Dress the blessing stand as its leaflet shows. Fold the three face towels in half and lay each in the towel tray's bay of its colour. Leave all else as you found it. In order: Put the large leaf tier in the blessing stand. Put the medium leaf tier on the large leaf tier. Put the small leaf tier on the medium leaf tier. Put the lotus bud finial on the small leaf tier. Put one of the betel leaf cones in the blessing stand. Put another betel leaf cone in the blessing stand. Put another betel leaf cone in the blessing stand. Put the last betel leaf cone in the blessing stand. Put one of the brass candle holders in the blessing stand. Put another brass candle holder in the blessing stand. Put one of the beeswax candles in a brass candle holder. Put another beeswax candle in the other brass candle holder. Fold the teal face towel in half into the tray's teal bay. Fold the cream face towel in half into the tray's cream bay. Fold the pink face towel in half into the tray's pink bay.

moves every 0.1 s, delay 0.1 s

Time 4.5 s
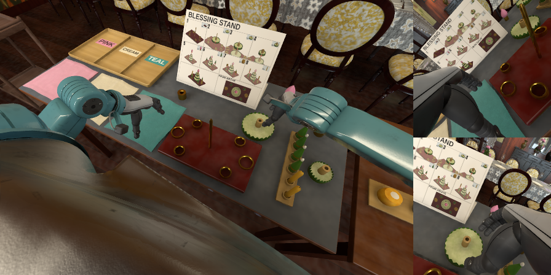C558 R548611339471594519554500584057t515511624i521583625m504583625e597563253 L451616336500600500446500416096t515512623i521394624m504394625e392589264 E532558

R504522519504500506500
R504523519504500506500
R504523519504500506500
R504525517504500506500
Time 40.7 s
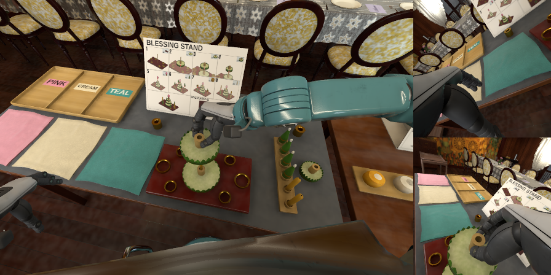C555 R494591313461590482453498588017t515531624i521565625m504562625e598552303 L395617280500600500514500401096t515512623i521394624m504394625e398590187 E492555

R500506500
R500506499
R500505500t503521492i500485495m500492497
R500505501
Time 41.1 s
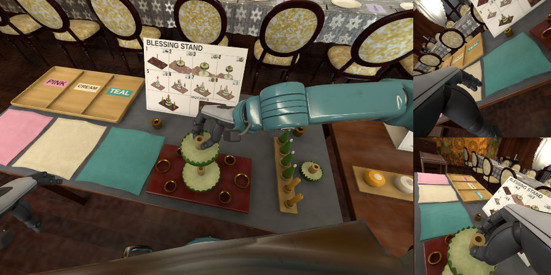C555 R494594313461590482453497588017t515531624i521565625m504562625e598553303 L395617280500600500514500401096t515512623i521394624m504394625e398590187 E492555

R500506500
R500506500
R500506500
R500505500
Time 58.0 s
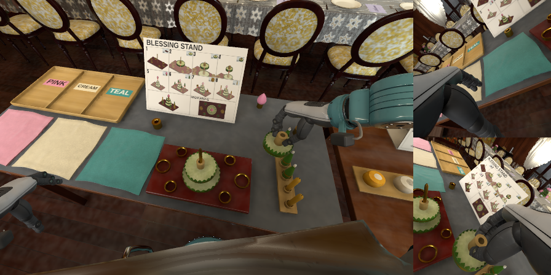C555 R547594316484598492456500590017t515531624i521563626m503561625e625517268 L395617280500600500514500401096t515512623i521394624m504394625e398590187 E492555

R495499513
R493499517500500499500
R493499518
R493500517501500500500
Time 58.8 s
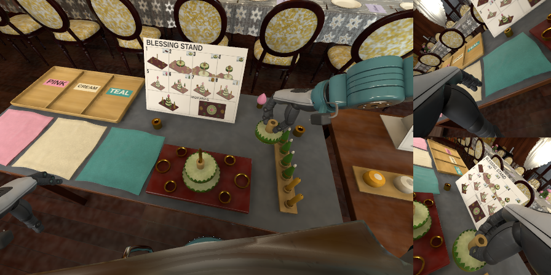C555 R543594327486599493455500590017t515531624i521563625m503561625e617511279 L395617280500600500514500401096t515512623i521394624m504394625e398590187 E492555

hold
R500499500
hold
hold
R504499502500501500500
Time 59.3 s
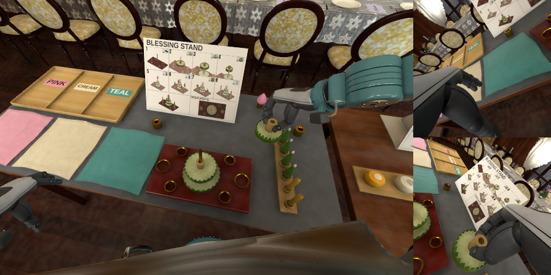C555 R543594327486599493456500590017t515531624i521563625m503561625e617511279 L395617280500600500514500401096t515512623i521394624m504394625e398590187 E492555

R510498504500503500500
R517496506500505500500e509504487
R524494508500507500500e514510481
R530494509500509499500e517514477
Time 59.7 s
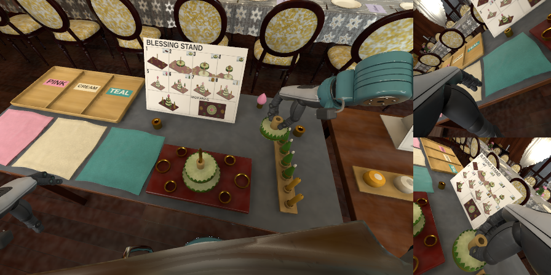C555 R548592329485599494460500592017t515531624i521563625m503561625e619511276 L395617280500600500514500401096t515512623i521394624m504394625e398590187 E492555

R533495507500510499500e518520474
R532497504500511500500e520532472
R528500502500510500500e518541474
R520504499500507500500e513547478
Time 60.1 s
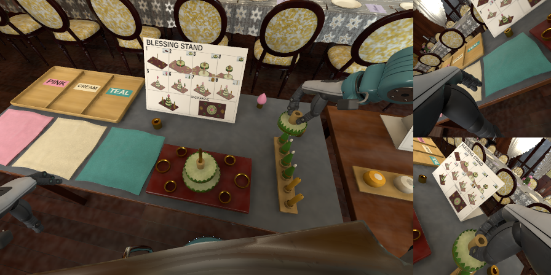C555 R561591332484599496474500597017t515531624i521563625m503562625e627521265 L395617280500600500514500401096t515512623i521394624m504394625e398590187 E492555

R510506497500504499500e508550485
R500507496e501544493
R492507495500499499500e498544498
R483506495500496500500e493549504
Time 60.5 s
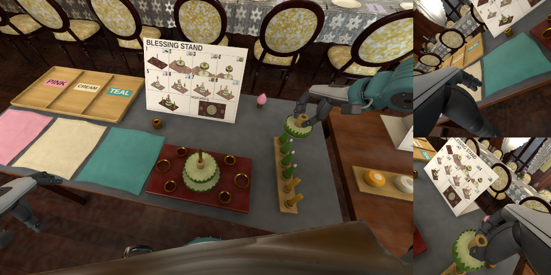C555 R564593331485599497479500598017t515531624i521563625m503562625e631541258 L395617280500600500514500401096t515512623i521394624m504394625e398590187 E492555

R476506495500493500500e487551511
R470503496500491500500e483545516
R468500496500489500500e481536519
R470497496500489500500e481528520
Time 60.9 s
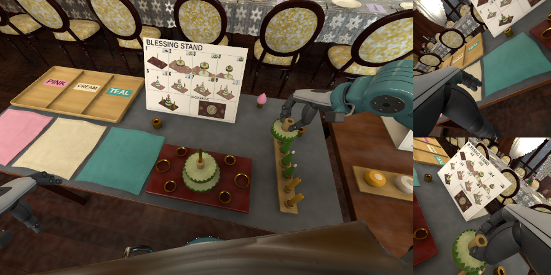C555 R553595329485599495469500595017t515531624i521563625m503562625e626561262 L395617280500600500514500401096t515512623i521394624m504394625e398590187 E492555

R474497496500490500500e484521518
R480497497500492500500e487514514
R488497498500495500500e492508509
R495498499
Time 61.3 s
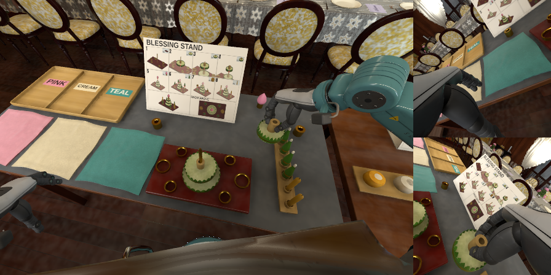C555 R544594327486599493456500590017t515531624i521563625m503562625e619570270 L395617280500600500514500401096t515512623i521394624m504394625e398590187 E492555

hold
R500500500
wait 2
R495499499500499500500
R488498497500498500500
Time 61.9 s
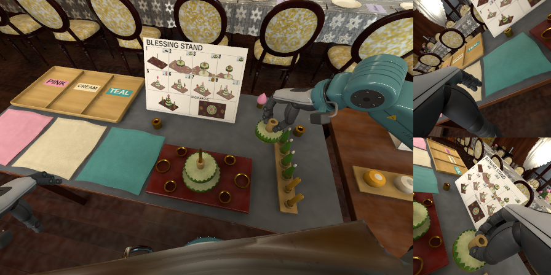C555 R543593327486599493456500590017t515531624i521563625m503562625e618571271 L395617280500600500514500401096t515512623i521394624m504394625e398590187 E492555

R480497496500497500500
R475497495500496500500
R471496493500496500500
R469496492500496500500
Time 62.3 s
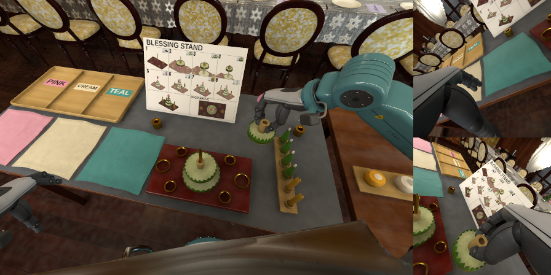C555 R535593325486599493452500588017t515531624i521563625m503562625e613575276 L395617280500600500514500401096t515512623i521394624m504394625e398590187 E492555

R468496493500495500500
R467496493500495501500
R467496492500495501500t501523491i500485494m501493497e470511519
R468496491500495500500
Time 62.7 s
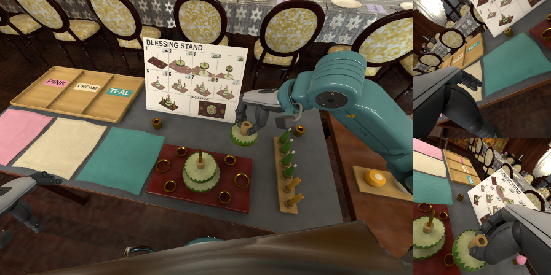C555 R522591322487599492446500584017t515531624i521563625m503562625e602579285 L395617280500600500514500401096t515512623i521394624m504394625e398590187 E492555

R468497491500496500500
R469498491500497500500
R469499490500498500500
R469499490
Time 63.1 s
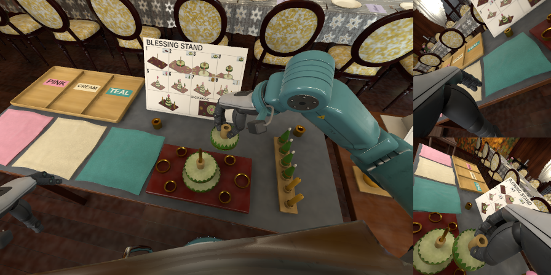C555 R509590318487599491441500581016t514531624i523562625m504562625e590582293 L395617280500600500514500401096t515512623i521394624m504394625e398590187 E492555

R472500490
R476500490
R482500492t503522493i498486495m501491497e485498507
R488500495e493495506
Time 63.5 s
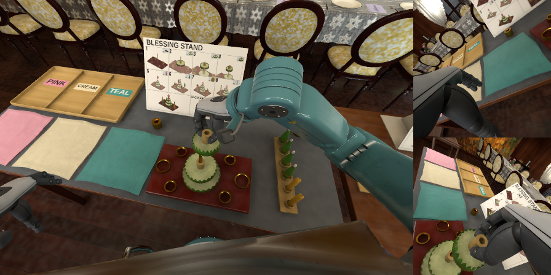C555 R497590314488599491441500581016t514531624i523562625m504562625e578583298 L395617280500600500514500401096t515512623i521394624m504394625e398590187 E492555

R494500498e498496504
hold
hold
R500500500
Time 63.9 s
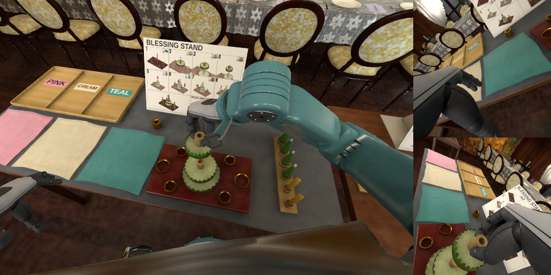C555 R493590313487599491441500581017t515531624i522562625m504562626e576582299 L395617280500600500514500401096t515512623i521394624m504394625e398590187 E492555

hold
R500501500
R500504500
R500506500
R500506500t504523492
R500505500
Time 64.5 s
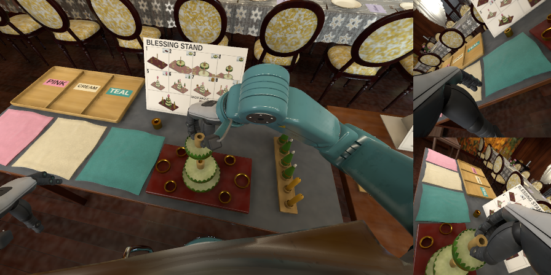C555 R493591313487599491441500581017t515531624i522562625m504562626e576582299 L395617280500600500514500401096t515512623i521394624m504394625e398590187 E492555

R500505500
R500506500
R500506500
R500506500
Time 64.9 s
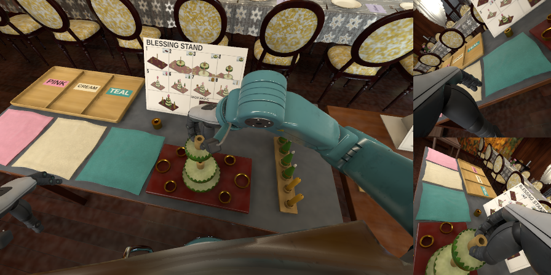C555 R493594313487599491441500581016t516531624i522562625m504562625e577583298 L395617280500600500514500401096t515512623i521394624m504394625e398590187 E492555

R500506500
R500506500
R500505500
R500505500
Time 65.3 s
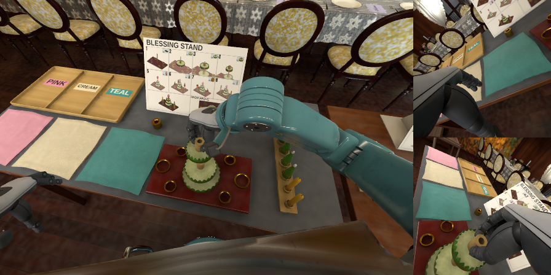C555 R493596313487599491441500581016t516531624i522562625m504562625e578584297 L395617280500600500514500401096t515512623i521394624m504394625e398590187 E492555

R500506500
R500506500
R500506500
R500506500
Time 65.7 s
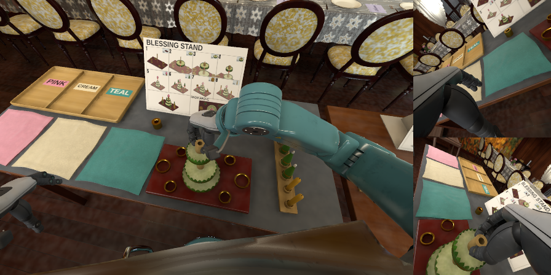C555 R493599313487599491441500581017t516531624i522562625m504562625e579585295 L395617280500600500514500401096t515512623i521394624m504394625e398590187 E492555

R500506500t502521492
R500505500t501516495i498490497m500494498
R500505500
R500506500
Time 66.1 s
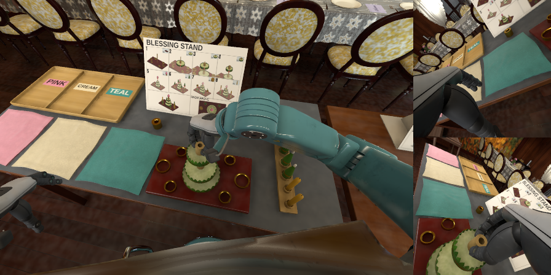C555 R493601313487599491441500581017t516530624i522563625m504562625e580586294 L395617280500600500514500401096t515512623i521394624m504394625e398590187 E492555

R500506500m501494497
R500506500
R500506500
R500506500
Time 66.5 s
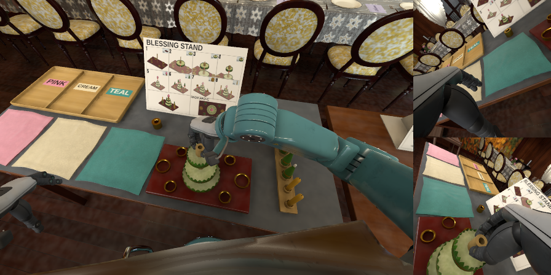C555 R493604313487599491441500581017t516530624i521563625m504562625e581587293 L395617280500600500514500401096t515512623i521394624m504394625e398590187 E492555

R500505500
R500505500i499489496e500505495
R500506500t501519494i499487495m500493497
R500506500t502521493i499486495m500492497
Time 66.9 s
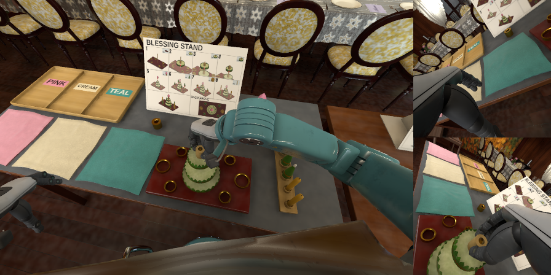C555 R493606313487599491441500581017t516530624i521563625m504562625e581588292 L395617280500600500514500401096t515512623i521394624m504394625e398590187 E492555

R500506500t502523492i499485495
R500506500
R500506500
R500505500
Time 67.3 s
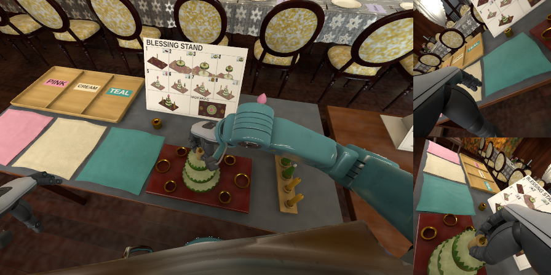C555 R493609313487599491441500581016t516531624i521563625m503561625e582589290 L395617280500600500514500401096t515512623i521394624m504394625e398590187 E492555

R500505500
R500506500
R500506500
R500507500
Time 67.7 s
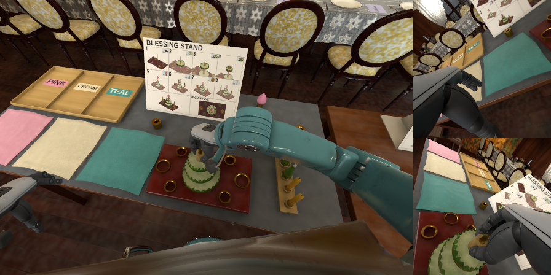C555 R493611313487599491441500581016t516531624i521563625m503561625e582590290 L395617280500600500514500401096t515512623i521394624m504394625e398590187 E492555

R500499500
R501499500t500522492
hold
hold
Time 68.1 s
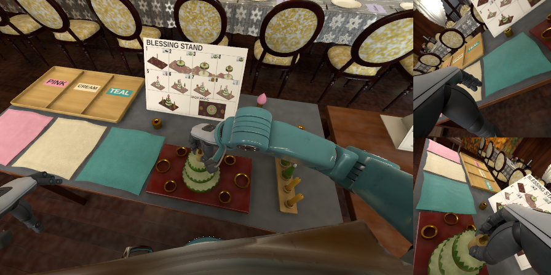C555 R493611313487599491441500581016t516531624i521563625m503561625e582590290 L395617280500600500514500401096t515512623i521394624m504394625e398590187 E492555

hold
hold
Rt500511497i500492498m501496499
Rt501500500i500499500m500499500
